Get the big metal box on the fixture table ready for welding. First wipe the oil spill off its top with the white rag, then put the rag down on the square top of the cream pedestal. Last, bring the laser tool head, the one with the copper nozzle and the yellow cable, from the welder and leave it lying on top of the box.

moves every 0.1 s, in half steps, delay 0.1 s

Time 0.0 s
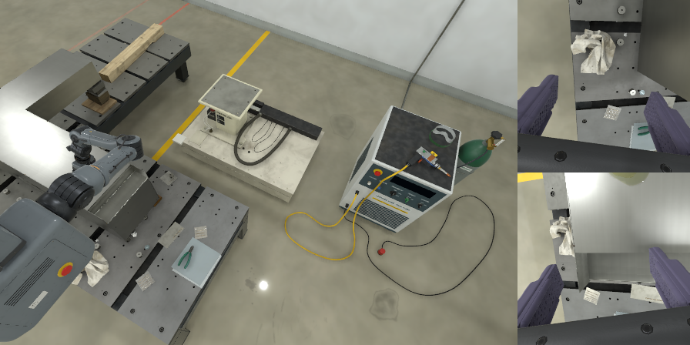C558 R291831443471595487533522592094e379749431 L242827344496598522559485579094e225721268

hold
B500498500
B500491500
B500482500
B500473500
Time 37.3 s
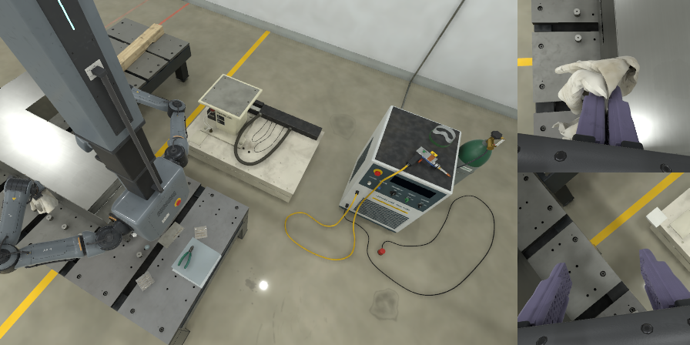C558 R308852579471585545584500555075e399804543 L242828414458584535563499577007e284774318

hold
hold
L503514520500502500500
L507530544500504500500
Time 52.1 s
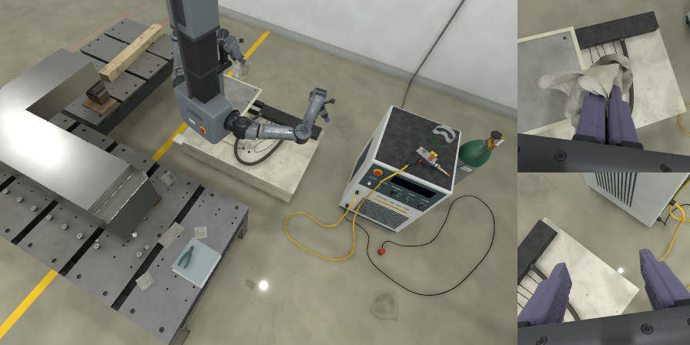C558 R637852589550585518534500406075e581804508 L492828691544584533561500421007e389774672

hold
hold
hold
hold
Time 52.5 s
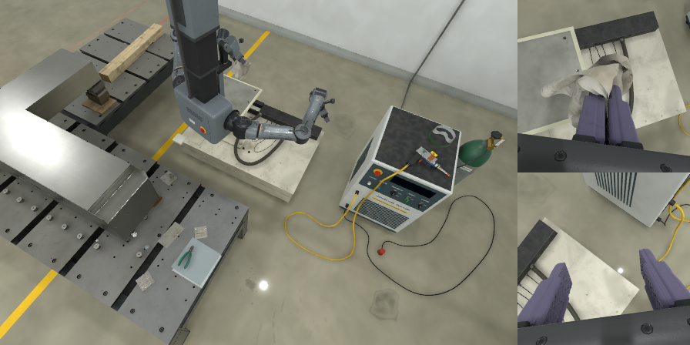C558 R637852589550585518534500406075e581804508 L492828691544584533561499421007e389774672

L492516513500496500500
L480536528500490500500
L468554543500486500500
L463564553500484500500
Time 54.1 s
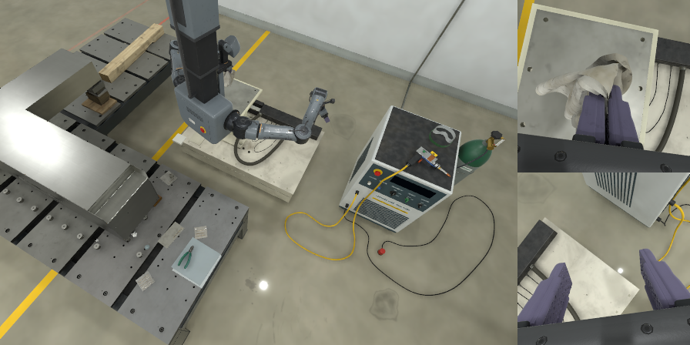C558 R637852589550585518534500406075e581804508 L462884732524584549590500457007e380798675

L481584530500490500500
L486584526500492500500
L488584521500494500500
L493584517502496499500
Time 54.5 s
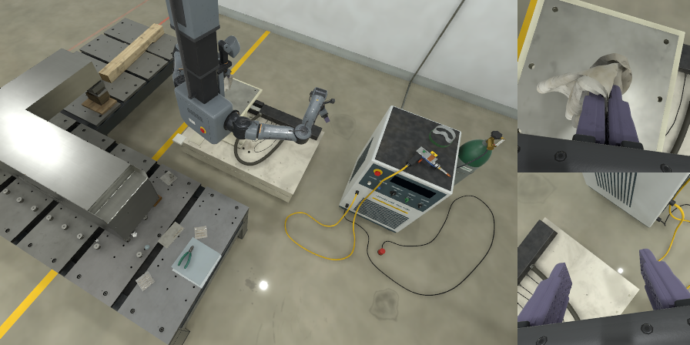C558 R637852589550585518534500406075e581804509 L458902739520584550593500464007e384805676

L498584511
L499584509500498500500
L502584506
L503584503e540544495
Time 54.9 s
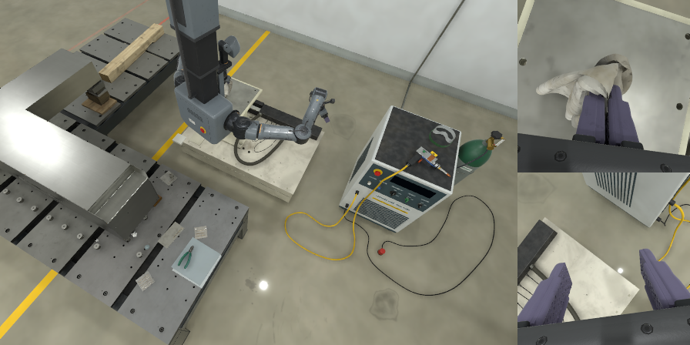C558 R637852589550585518534500406075e581804509 L457921742518584551594500465007e391815677

L503582503e544546491
L503582503
L503584503
L503580503
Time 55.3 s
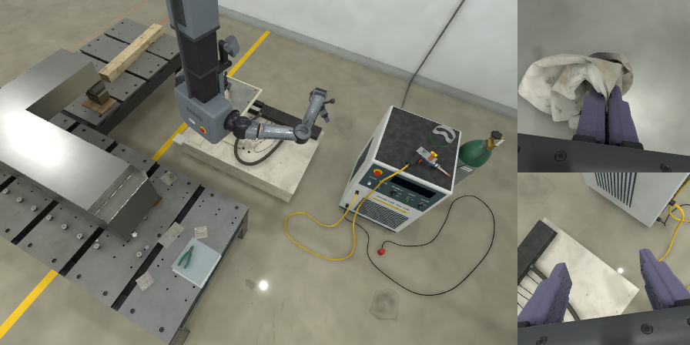C558 R637852589550585518534500406075e581804508 L458940743518584550594500465007e401826675

L503566501
L503550501500500500540
L502526499500500500540
L502508499502500499540
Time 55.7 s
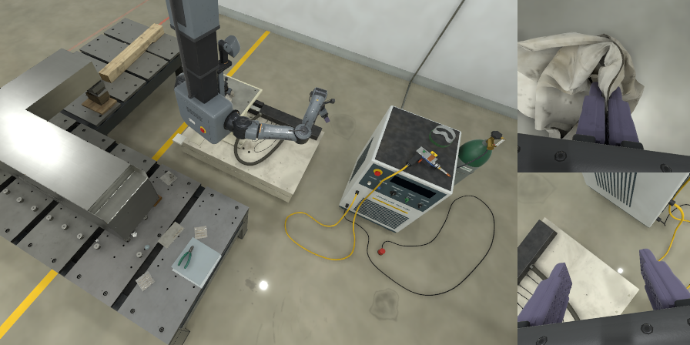C558 R637852589550585518534500406075e581804508 L458954743519584550594500465007e410839670

L499500503502500499540
L498500501500500500540
L500500500500500500539
hold
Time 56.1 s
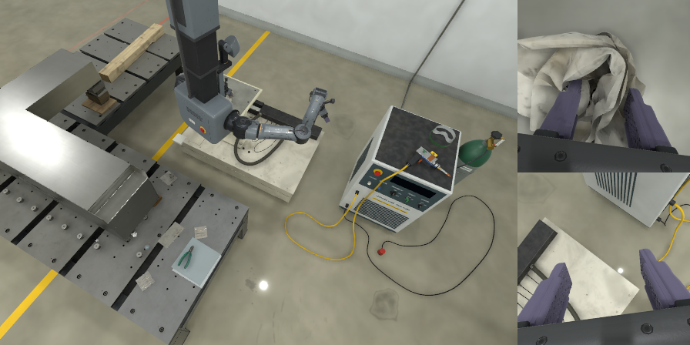C558 R637852589550585518534500406075e581804508 L458954743519584551594500465047e410840669

hold
hold
hold
hold
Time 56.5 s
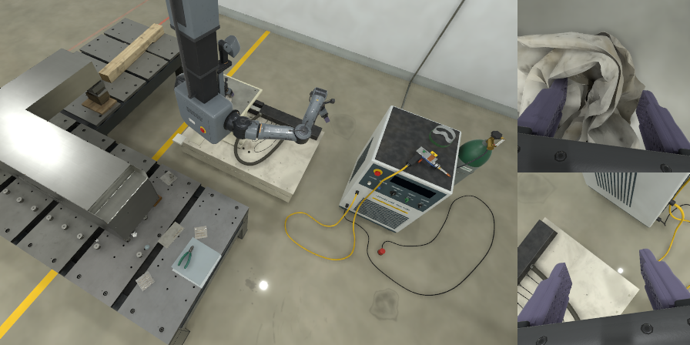C558 R637852589550585518534500406075e581804508 L458954743519584551594500465076e410840669

hold
L499478496
L497452491
L491426486
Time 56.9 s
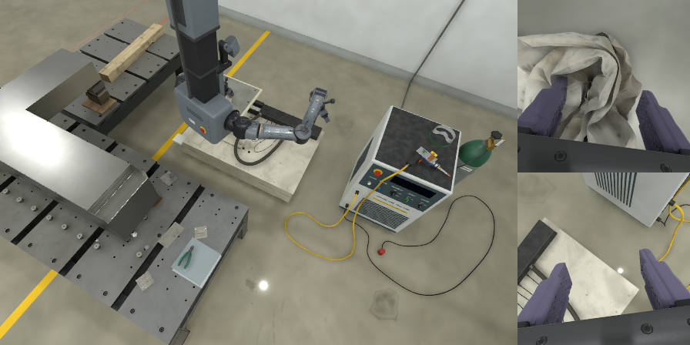C558 R638852588550585518534500406075e581804508 L458951742519584551594500465076e409838670

L491410480
L496404476e441424520
L499404473498502501500e448428514
L502404468498504501500
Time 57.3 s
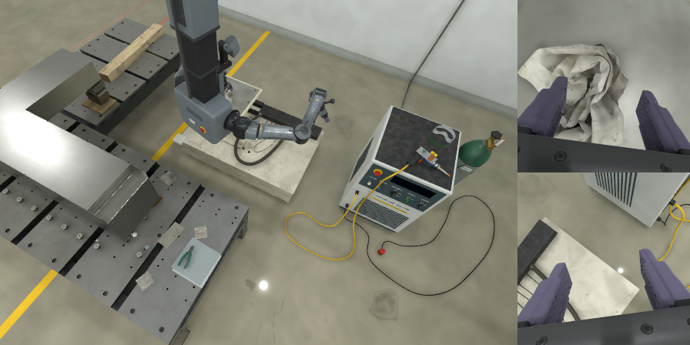C558 R637852589550585518534500406075e581804508 L457931738519584551594500465076e395823676

L503404465
L508406461500504500500
L512408460500506500500
L515410457498508501500
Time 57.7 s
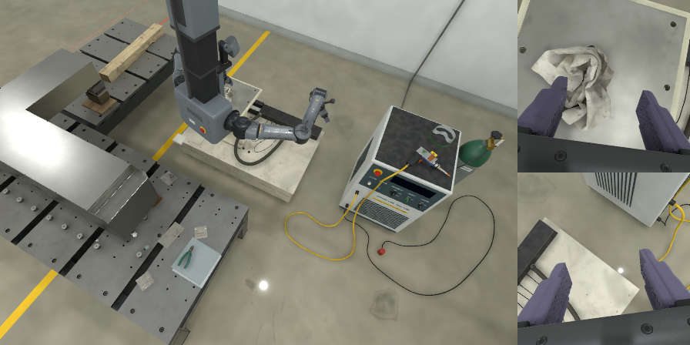C558 R637852589550585518534500406075e581804508 L458909730521584551592500462076e384810676

L518412454498508501500e478458497
L522414452500508500500
L523414450500508500500
L522414448498508501500
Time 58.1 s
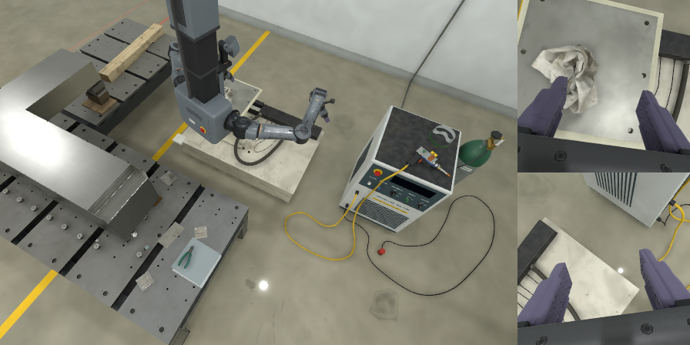C558 R637852589550585518534500406075e581804508 L462890719524584549590500456076e377802675

L520416449498508501500
L523414450500508500500
L523414450500510500500
L525416449498510501500e510460499
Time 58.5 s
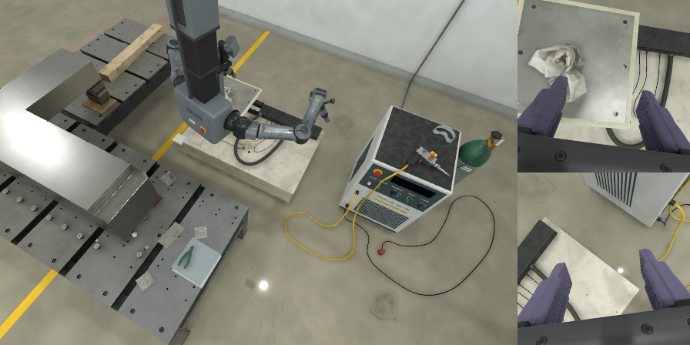C558 R637852589550585518534500406075e581804508 L467870708528583548587500450076e376796674

L523420450499508503500e515456499
L518434460501506502500e515466499
L512454473500504500500e510478499
L507476485
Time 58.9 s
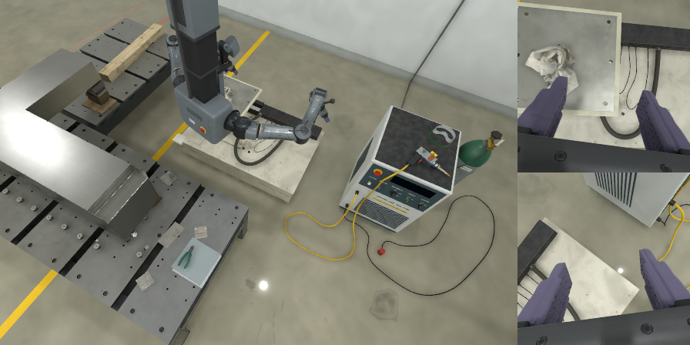C558 R637852589550585518534500406075e581804508 L471855698530583546584500445076e378788673

hold
hold
hold
B500499500
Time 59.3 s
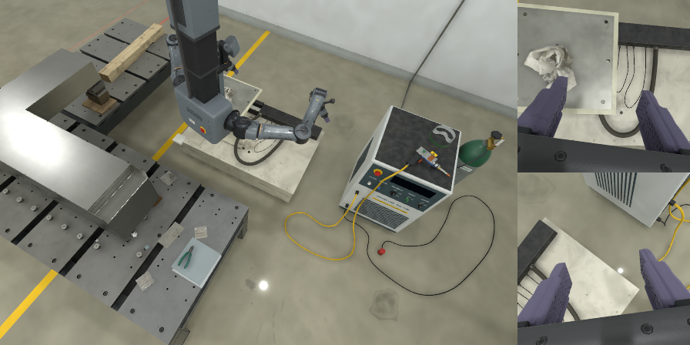C558 R637852589550585518534500406075e581804508 L472853697530584546583500445076e379786673

B500495501
B500490502
B501485503
B502479504
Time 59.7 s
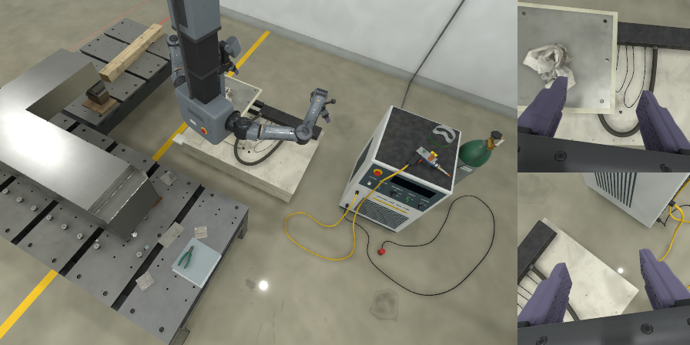C558 R639852588550585518534500406075e583804508 L473853695530584546584500445076e380786672

B502474505
B502470506
B503465506
B503460507
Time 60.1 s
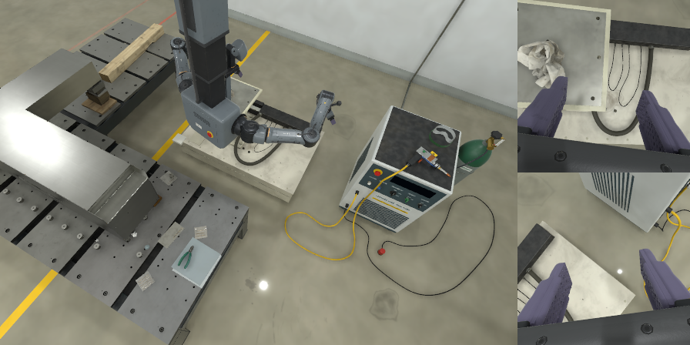C558 R648852584549585519536500407075e593804503 L481853689529584546585500447076e387786664

B503456508
B504452509
B505448510
B505445511
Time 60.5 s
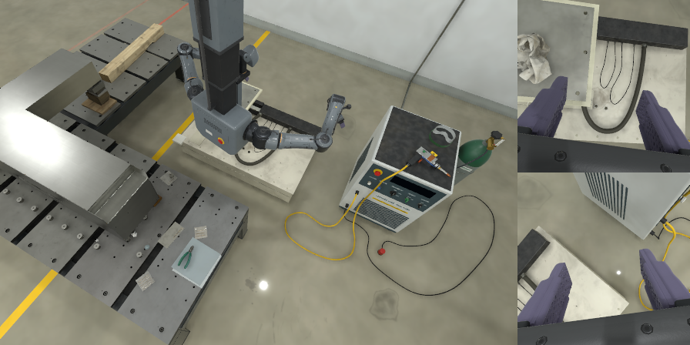C558 R664852577549585520538500408075e610804496 L494853678528584547586500449076e400786652

B504442511
B505438511
B505436512
B505434513
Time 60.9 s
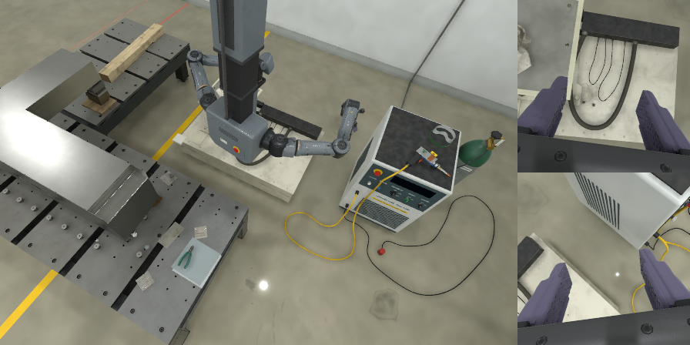C558 R685852570548585522541500409075e633804487 L511853664527584548588500452076e418786635

B506432513
B506430513
B506429513
B506428513
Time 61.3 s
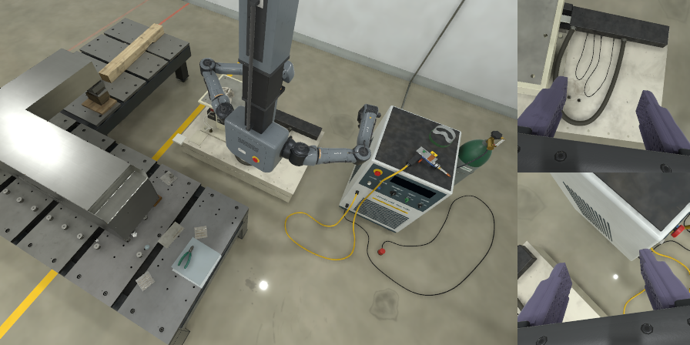C558 R709852562547585524545500411075e660804477 L531853649525584549590500455076e439786617

B506427513
B506427514
B506428514
B506429513
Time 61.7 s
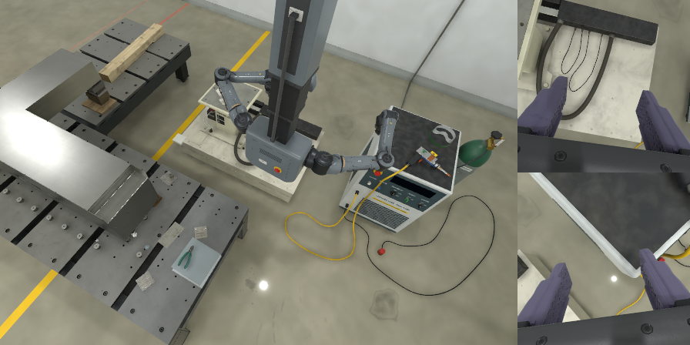C558 R735852555546585526549500413075e689804467 L554853634523584550591500459076e463786598

B506430513
B506432513
B505433512
B505435512
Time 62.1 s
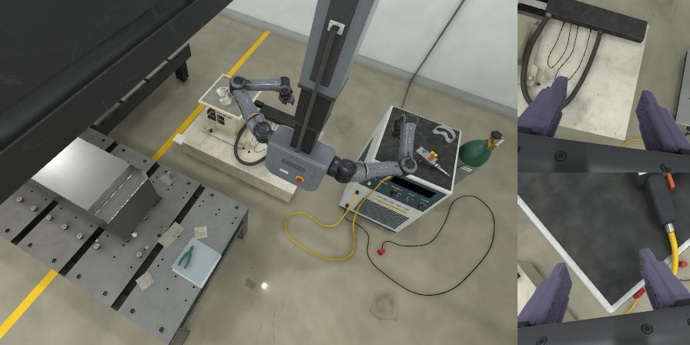C558 R760852549545585528552500415075e718804460 L576853621521584551593500463076e487786581

B505437512
B505440511
B505444510
B504447510
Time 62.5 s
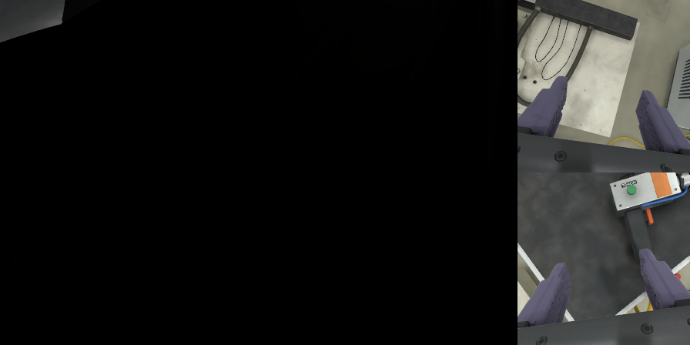C558 R783852544544585529555500417075e744804453 L596853610519584552594500466076e509786566

B504451510
B504455509
B503459507
B503463506
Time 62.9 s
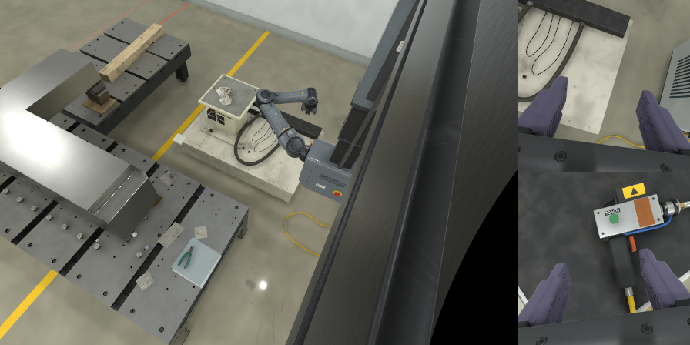C558 R800852541543585531558500418075e765804450 L612853602517584552595500469076e526786555

B502468506
B502473505
B502478504
B501483503
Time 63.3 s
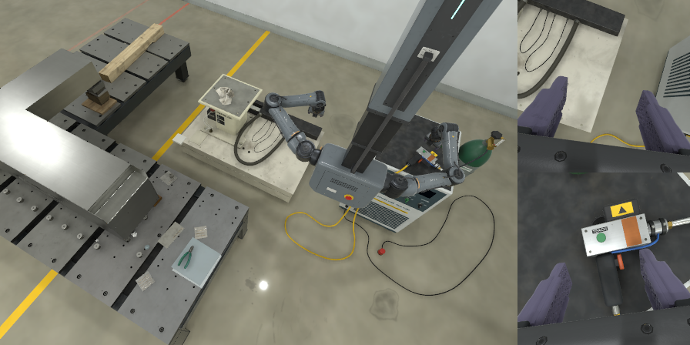C558 R811852539543585531559500419075e779804447 L622853597516584552596500471076e538786548

B501488503
B501493502
hold
hold
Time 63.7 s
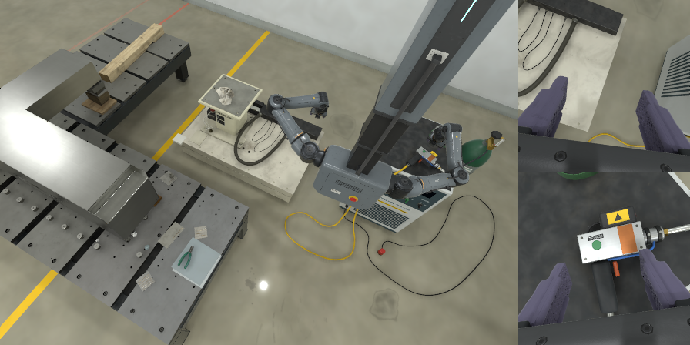C558 R815852539543585532560500420075e784804446 L625853595516584553596500471076e543786546

hold
hold
hold
R496516501498500505500
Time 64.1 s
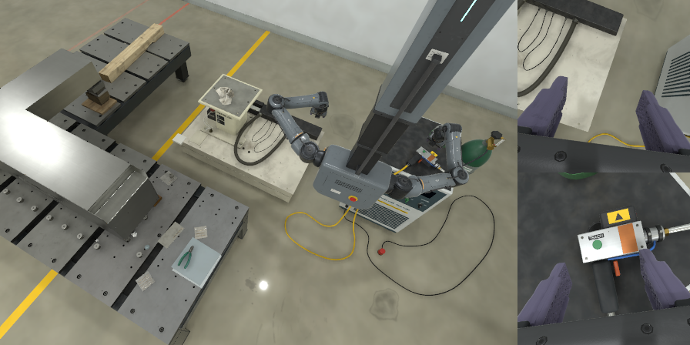C558 R815852539543585532560500420075e784804446 L625853595516584553596500471076e543786546

R492538501493498511500e498494511
R487558500486498515500e497488522
R485570501484498520500e493490534
R482580504482496523500e488492540 Le500500500
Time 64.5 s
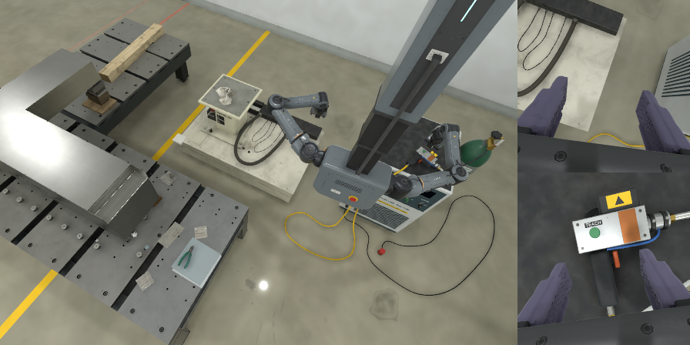C558 R813861539534591525560500420075e784803449 L625853595516584553596500471076e543786546

R482582502482496523500e485496548 Le500504500
R483578499482498523500e481496551
R485572501484498522500e479504556
R487554500487498517500
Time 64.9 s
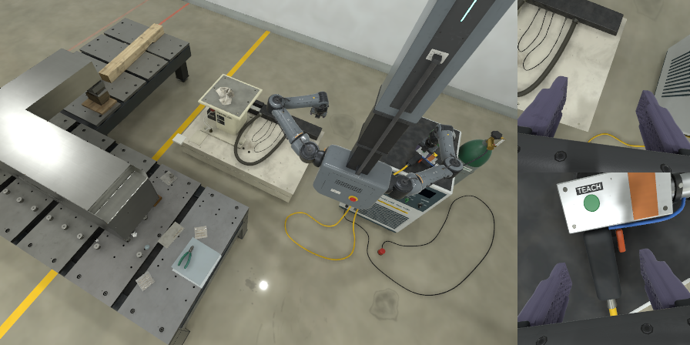C558 R809879540517598513562500422075e780802460 L625853595516584553596500471076e543786546

R489538499491498511500
R496522499
hold
hold
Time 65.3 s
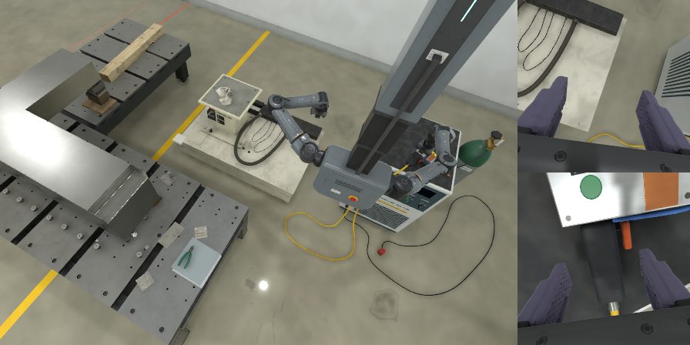C558 R807887540510599508563500422075e777805467 L625853595516584553596500471076e543786546

hold
R492514496e504496494
R484530491e506498487
R483540489e507510489
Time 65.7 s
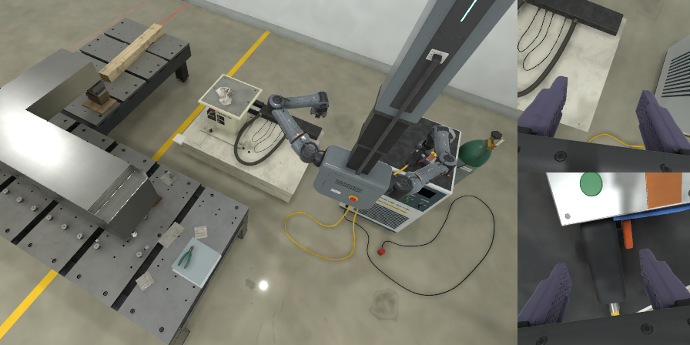C558 R806889539510599508563500423075e777804467 L625853595516584553596500471076e543786546

R487542492500502500500e504518494
R492540494e502516499
R497530499e499510503
R500518500e500510506
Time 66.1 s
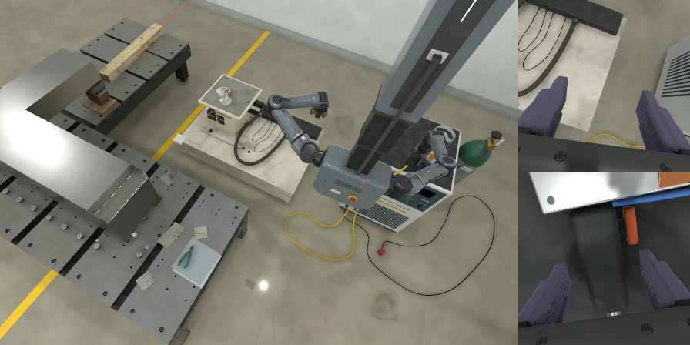C558 R804897537510599508562500422075e778807465 L625853595516584553596500471076e543786546

hold
hold
R500500500500500500460
R500500500500500500460
R500500500500500500460
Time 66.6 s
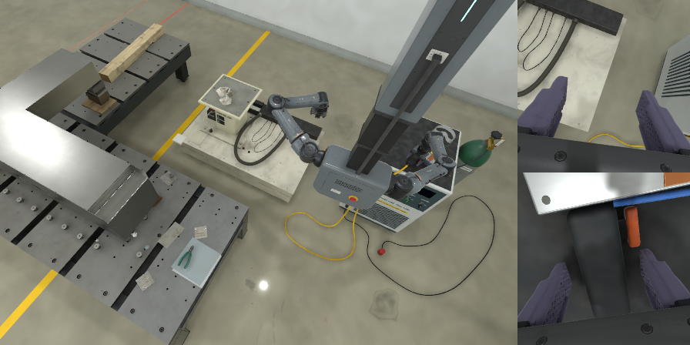C558 R804899538510599508562500422075e777808465 L625853595516584553596500471076e543786546

R500500500500500500460
R500500500500500500460
R500500500500500500460
R500500500500500500490
R500500500500500500490
R500500500500500500490
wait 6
R501488502
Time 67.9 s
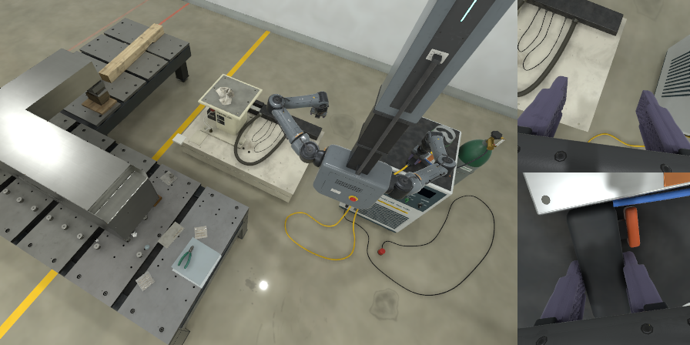C558 R804899538510599508563500422042e777808465 L625853595516584553596500471076e543786546

R503474501
R506464504
R506458506
R508454506
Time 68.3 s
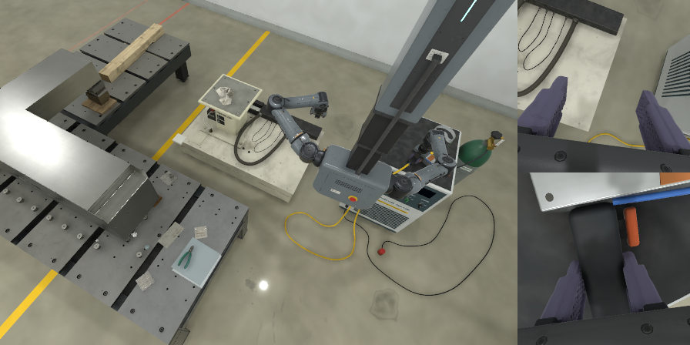C558 R804895537508599507563500422042e777807466 L625853595516584552596500471076e543786546

R506448506e501470497
R506452506e499466503 Le500504500
R506460504e498468501
R505474502e498476501
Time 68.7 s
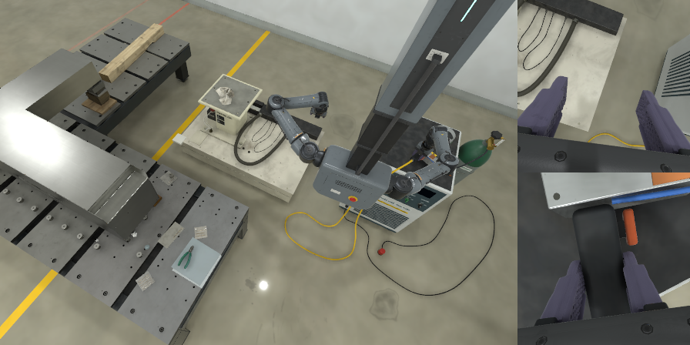C558 R805887538508599507563501422042e778802465 L625853595516584552596500471076e543787546

hold
hold
R503490501499500496500
hold
